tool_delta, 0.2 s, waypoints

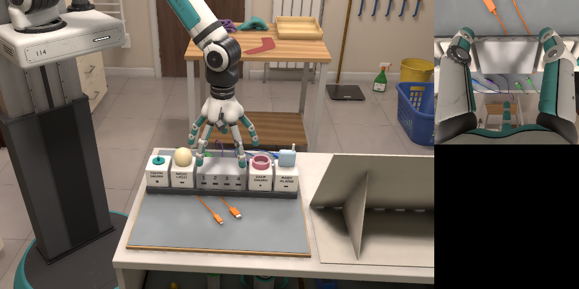R 11 576 917, 0 100 0, -53 0 85, 158, tips 0 -90 147, 85 -28 146, 53 73 147, -53 73 147, -86 -28 146. Base. Camera 1560, 0 53 85, 100 0 0

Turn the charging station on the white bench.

R500500504t500500500i500500500m500500500r500500500l500500500 B500500500
